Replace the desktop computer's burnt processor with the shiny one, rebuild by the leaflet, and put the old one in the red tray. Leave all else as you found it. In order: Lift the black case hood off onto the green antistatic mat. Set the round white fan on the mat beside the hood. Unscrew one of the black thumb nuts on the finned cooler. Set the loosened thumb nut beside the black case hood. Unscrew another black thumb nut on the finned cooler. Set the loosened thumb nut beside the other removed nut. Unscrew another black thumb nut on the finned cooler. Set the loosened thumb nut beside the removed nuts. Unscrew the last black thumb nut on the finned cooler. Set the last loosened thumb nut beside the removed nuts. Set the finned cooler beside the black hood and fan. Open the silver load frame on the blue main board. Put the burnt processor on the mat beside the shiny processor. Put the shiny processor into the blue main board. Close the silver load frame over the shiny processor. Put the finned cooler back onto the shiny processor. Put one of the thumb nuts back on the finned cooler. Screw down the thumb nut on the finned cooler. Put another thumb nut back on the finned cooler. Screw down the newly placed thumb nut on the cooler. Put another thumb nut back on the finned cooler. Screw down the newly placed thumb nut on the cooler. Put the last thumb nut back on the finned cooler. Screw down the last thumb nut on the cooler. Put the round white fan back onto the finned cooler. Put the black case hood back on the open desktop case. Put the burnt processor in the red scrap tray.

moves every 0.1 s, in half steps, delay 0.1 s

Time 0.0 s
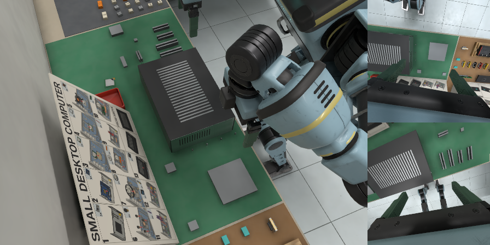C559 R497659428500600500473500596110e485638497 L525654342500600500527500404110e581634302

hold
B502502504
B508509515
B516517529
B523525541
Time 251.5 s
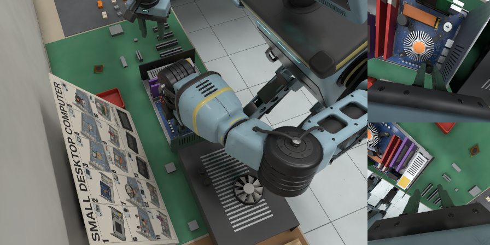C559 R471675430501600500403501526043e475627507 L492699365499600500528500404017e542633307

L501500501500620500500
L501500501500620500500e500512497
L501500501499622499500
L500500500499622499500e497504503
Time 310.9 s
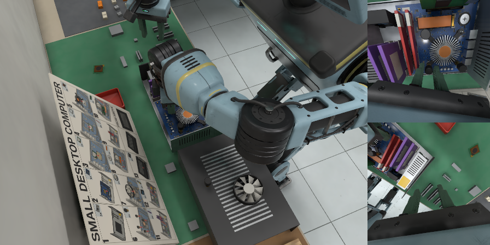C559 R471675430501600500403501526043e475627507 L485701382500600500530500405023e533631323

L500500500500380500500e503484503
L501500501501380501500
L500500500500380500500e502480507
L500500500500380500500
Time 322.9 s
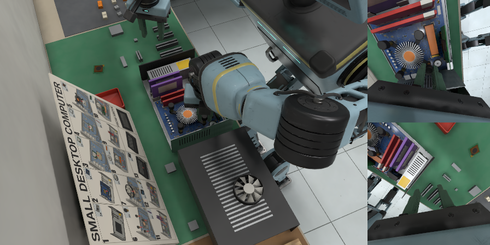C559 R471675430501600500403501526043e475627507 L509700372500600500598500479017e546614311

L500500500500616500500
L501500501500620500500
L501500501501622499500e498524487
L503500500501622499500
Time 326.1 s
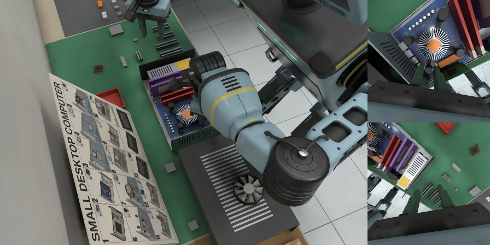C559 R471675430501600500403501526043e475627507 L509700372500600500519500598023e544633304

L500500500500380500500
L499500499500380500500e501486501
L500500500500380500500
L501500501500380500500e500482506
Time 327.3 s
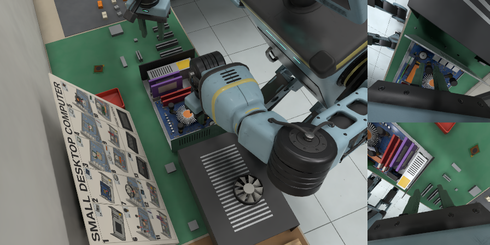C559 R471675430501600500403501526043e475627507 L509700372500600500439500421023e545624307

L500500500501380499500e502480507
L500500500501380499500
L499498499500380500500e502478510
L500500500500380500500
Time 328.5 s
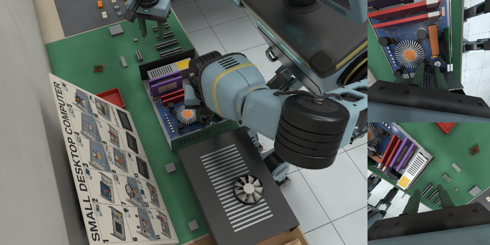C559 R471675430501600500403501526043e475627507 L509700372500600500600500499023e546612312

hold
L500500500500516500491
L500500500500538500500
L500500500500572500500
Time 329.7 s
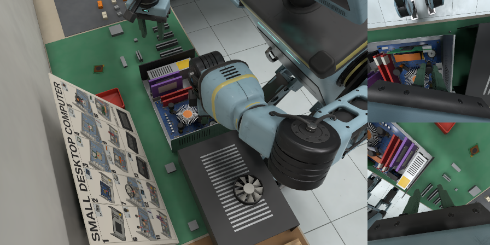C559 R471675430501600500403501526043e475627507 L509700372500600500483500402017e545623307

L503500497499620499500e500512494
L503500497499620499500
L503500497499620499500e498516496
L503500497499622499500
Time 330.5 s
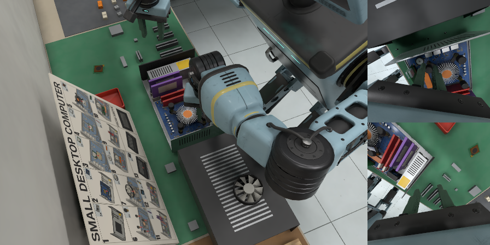C559 R471675430501600500403501526043e475628507 L509700372500600501407500537017e544630305

L501500499499620501500
L501500499500620500500
L501500499499622499500e500510497
L501500499500620500500
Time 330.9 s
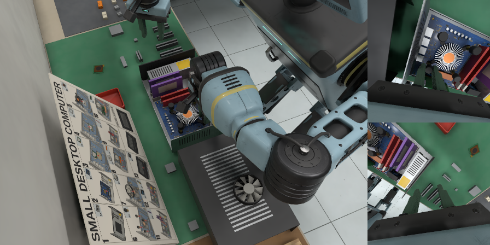C559 R471675430501600500403501526043e475627507 L509700372500600500471500596017e544633304

L500500500500620500500e499504499
L500500500500618500500
L500498500500612500500
L500498500500572500500
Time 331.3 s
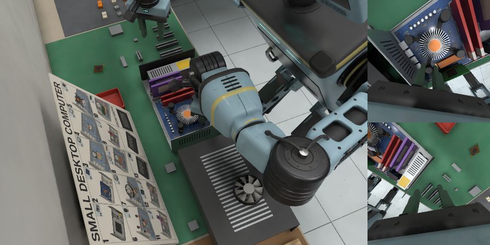C559 R471675430501600500403501526043e475627507 L509700372500600500555500583017e544635304

L500498500500528500500
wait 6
L501496501
hold
hold
L501496501500484500515
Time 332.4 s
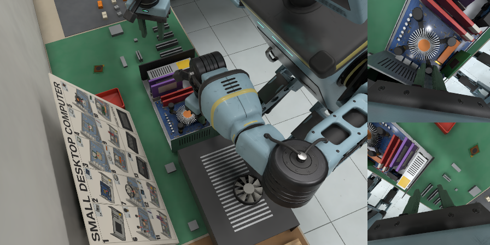C559 R471675430501600500403501526043e475627507 L509700372500600500572500569017e544635303

L500496500500462500506e499490504
L500498500500428500500
L500500500500398500500e499488501
L501500499500384500500
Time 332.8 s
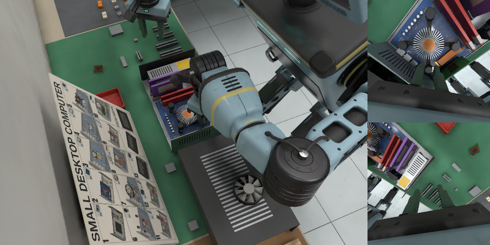C559 R471675430501600500403501526043e475627507 L509699372500600500540500592023e544634304

L500500500500380500500e500488503
L500502500500378500500
L500500500500380500500e499484507
L501502499500380500500
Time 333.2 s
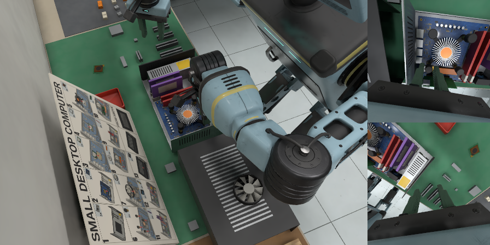C559 R471675430501600500403501526043e475627507 L509699372500600500464500593023e544632304

L500500500500378500500e501486501
L500500500500380500500
L500500500500380500500e499486507
L501502499501380499500
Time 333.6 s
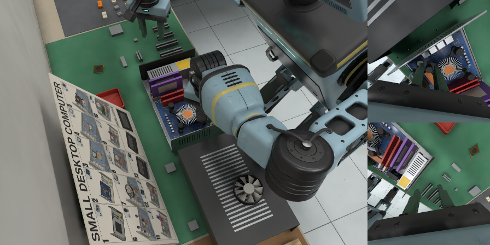C559 R471675430501600500403501526043e475627507 L509699372500600500402500520023e544628305

L500498500501380499500e503482503
L500498500500380500500
L499500501500380500500e500478508
L500500500500378500500
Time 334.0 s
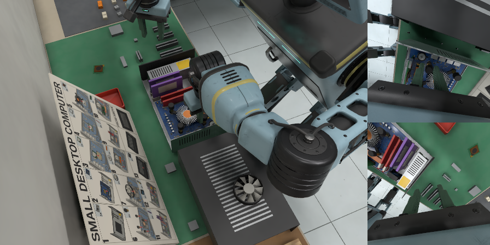C559 R471675430501600500403501526043e475627507 L510699372500600500423500437023e545625306

L500498500500378500500
L500500500500380500500e502480507
L500500500500380500500
L500500500500380500500e503476508
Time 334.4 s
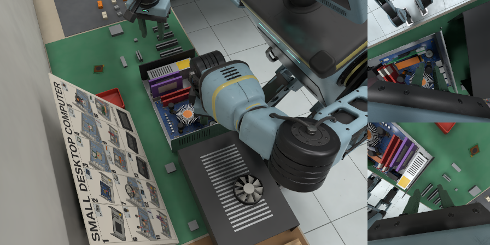C559 R471675430501600500403501526043e475627507 L509699372500600500501500400023e545621308

L500500500501380499500
L500500500500380500500e502478510
L500500500500380500500e502474513
L500500500500380500500
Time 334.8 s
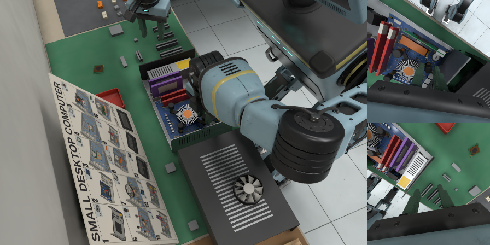C559 R471675430501600500403501526043e475627507 L509699372500600500579500439023e545615310

L500500500500388500500e504474514
L500500500500430500500
L500500500500474500500
L500500500
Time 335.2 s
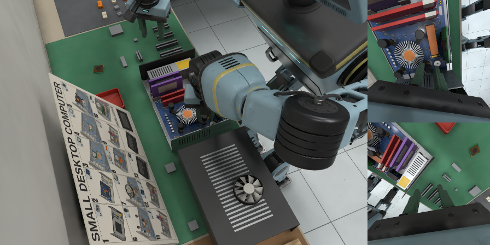C559 R471675430501600500403501526043e475627507 L509699372500600500600500498023e546612312

hold
hold
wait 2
L500502500
hold
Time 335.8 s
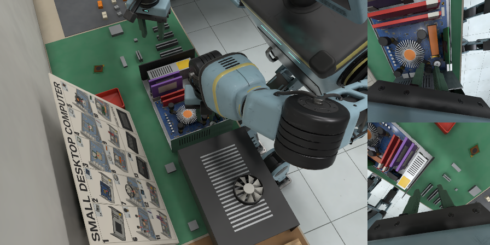C559 R471675430501600500403501526043e475627507 L509699372500600500600500499023e546612312

hold
hold
L500500500500516500491
L500500500500538500500
L500500500500572500500
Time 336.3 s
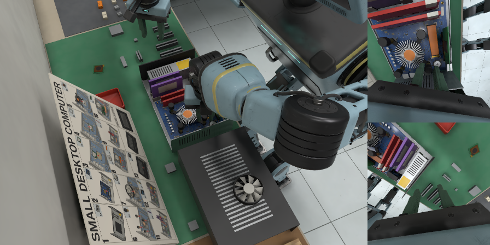C559 R471675430501600500403501526043e475627507 L509700372500600500600500490023e546613311

L500500500500602500500e499520486
L500500500501616501500
L503500500500620500500e499520489
L503500500500622500500
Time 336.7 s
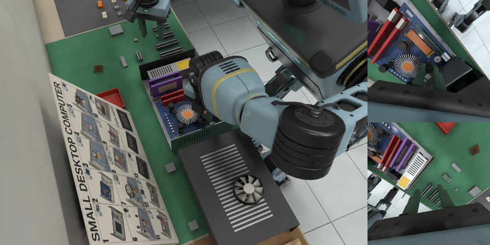C559 R471675430501600500403501526043e475627507 L509700372500600500567501425017e545618309

L503500500500622500496e498522490
L503500500500620500500
L503500500500620500500e498520493
L503500500500620500500
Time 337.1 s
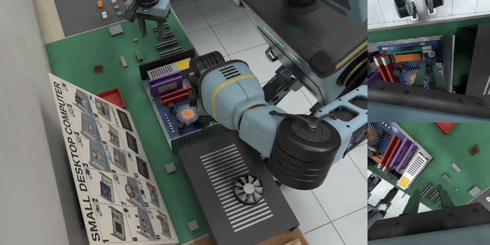C559 R471675430501600500403501526043e475627507 L509700372500600500494500400017e545622307

L503500500499620499500e497514497
L501500499499622499500
L501500499500622500500e500516494
L501500499500620500500
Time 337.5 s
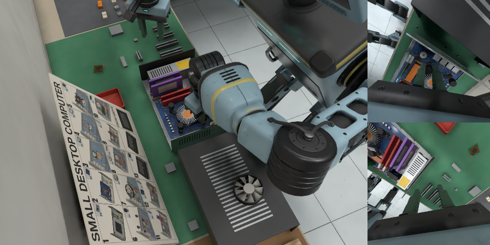C559 R471675430501600500403501526043e475627507 L509700372500600500413500452017e544627306

L501500499500620500500e499512499
L501500499500620500500
L501500499500620500500
L501500499500620500500e499512499
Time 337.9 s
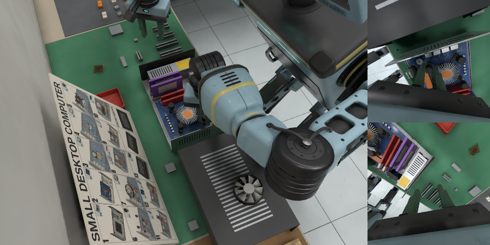C559 R471675430501600500403501526043e475627507 L509700372500600500404500527017e544629305

L501500499500620500500
L501500499500622500500e501508496
L501500499500620500500
L501500499500620500500e500510497
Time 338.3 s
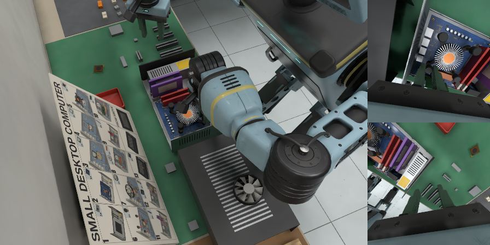C559 R471675430501600500403501526043e475627507 L509700372500600500472500596017e544633304

L501500499500620500500
L501500499500622500500e503506494
L501500499500614500500
L501500499500570500500
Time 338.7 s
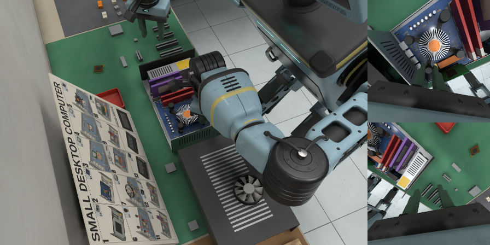C559 R471675430501600500403501526043e475627507 L509700372500600500556500583017e544635304

L501500499500526500500
hold
hold
L501500499500482500515
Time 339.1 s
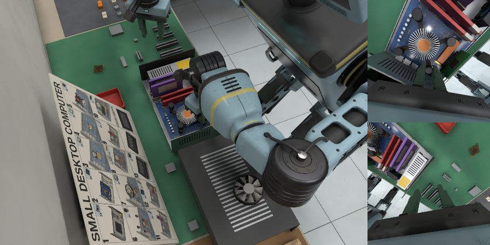C559 R471675430501600500403501526043e475627507 L509700372500600500573500569017e544635304

L501500499500460500506
L501500499500426500500e500488503
L500500500500396500500
L500500500500384500500
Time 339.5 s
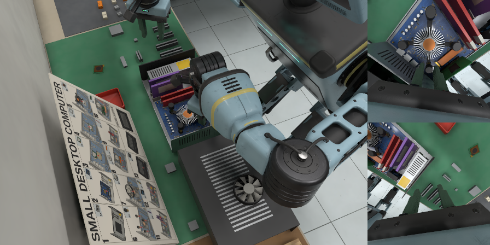C559 R471675430501600500403501526043e475627507 L509700372500600500540500592023e544634304

Re500502500 L500500500500380500500e500488503
L500500500500378500500
L499498501500380500500e500488503
L500500500500380500500
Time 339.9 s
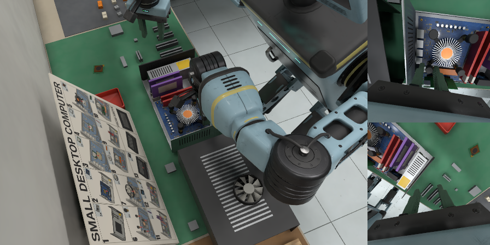C559 R471675430501600500403501526043e475627507 L509700372500600500454500589023e544632304

L500500500500380500500e500482506
L501500501500380500500
L500498500500378500500
L500500500500378500500e500484506
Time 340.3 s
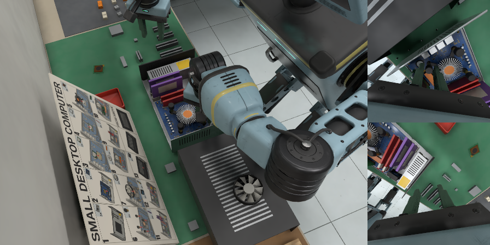C559 R471675430501600500403501526043e475627507 L509700372500600500402500520023e544629305

L500502500500380500500
L500500500500382500500e502482504
L501500501500380500500
L500498500500378500500e503482503
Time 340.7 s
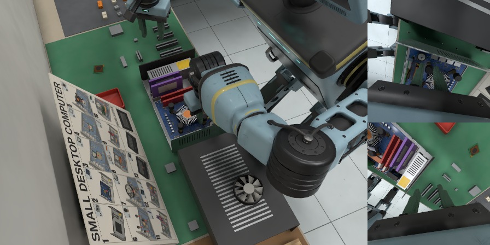C559 R471675430501600500403501526043e475627507 L509700372500600500423500436023e544625306

L500500500500380500500
L500498500500380500500e502480507
L501500501501378499500
L500500500500380500500e503476508
